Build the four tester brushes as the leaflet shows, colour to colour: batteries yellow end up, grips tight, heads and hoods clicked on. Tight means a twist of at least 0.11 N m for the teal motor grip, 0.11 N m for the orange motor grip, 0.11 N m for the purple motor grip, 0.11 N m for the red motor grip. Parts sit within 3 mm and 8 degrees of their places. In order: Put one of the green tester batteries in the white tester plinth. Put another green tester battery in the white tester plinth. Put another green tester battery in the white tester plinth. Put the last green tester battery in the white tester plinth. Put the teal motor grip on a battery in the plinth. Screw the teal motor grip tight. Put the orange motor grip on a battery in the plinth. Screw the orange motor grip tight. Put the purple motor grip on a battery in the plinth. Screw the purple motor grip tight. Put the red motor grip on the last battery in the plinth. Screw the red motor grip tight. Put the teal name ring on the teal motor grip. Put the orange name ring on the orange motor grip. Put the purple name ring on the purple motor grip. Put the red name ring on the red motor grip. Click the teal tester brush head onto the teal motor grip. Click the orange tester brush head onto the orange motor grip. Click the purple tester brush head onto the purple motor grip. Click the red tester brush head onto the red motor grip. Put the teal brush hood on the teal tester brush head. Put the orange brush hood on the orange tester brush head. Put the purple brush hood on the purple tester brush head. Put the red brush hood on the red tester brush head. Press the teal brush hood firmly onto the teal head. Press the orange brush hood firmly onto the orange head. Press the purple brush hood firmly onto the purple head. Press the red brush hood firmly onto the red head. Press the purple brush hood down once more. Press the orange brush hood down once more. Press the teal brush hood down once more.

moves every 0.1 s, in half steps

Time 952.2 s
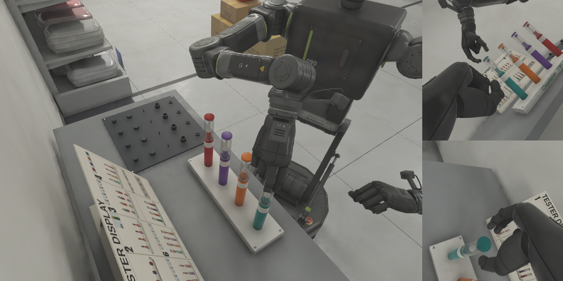C546 R536620337499600500470500405049t515515625i524579626m507579626r490540566l479539560e499595423 L596657340421561489562577485000t535435602i521458564m506460564r490462559l478463555e707603365

R491458556t500493500i500506500m500506500e473480527
R488472577t500498500i500502500m500502500e460490540
R485480587t500494500i500506500m500506500e457496548
R484486591t500498500i500502500m500502500
R482484592t500492500i500507500m500507500
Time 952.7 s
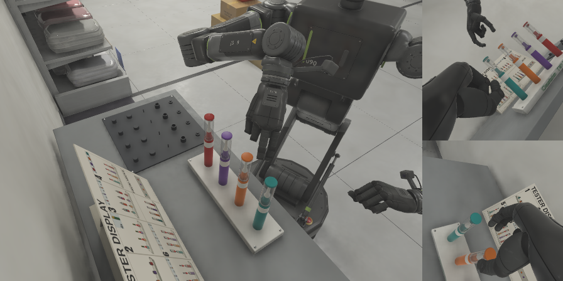C546 R533612356499600499470499405061t515509625i524585626m507585626r490540566l479539560e490593433 L596657340421561489562577484000t535435602i521458564m506460564r490462559l478463555e707603365

R481490593t500497500i500502500m500502500
R482492592t500493500i500507500m500507500
R482494592t500496500i500504500m500504500
R482494592502500499500t500491499i500509499m500508499
R481492593t500496499i500504499m500504499
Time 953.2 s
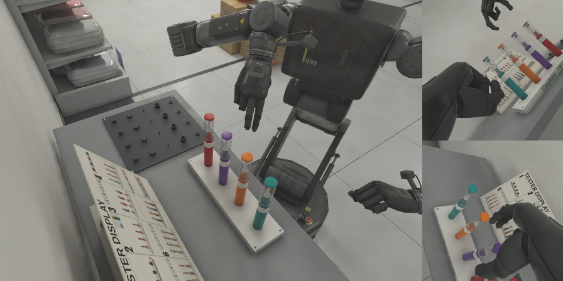C546 R528610379499600499470499405078t515501625i524593626m507593626r490540566l479539560e480594450 L596657340421561489562577484000t535435602i521458564m506460564r490462559l478463555e707603365

R481494593t500492500i500508500m500508500
R482496589t500498500i500502500m499502500
R483496581t501494500i500505500m499506500
R484494569m500504500e486490568
R487494560t500495499i500504499m500506500
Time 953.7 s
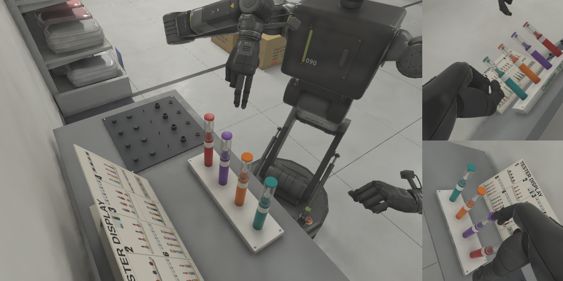C546 R524609401499600499470499405096t515492624i524603625m506602625r490540566l479539560e474594468 L596657340421561489562577484000t535435602i521458564m506460564r490462559l478463555e707603365

R488494551t500498500m500502500
R489498543t500498500i500503499m500503500
R489498534m500501500
R493498526t500498500i500504499m500502500
R495498517
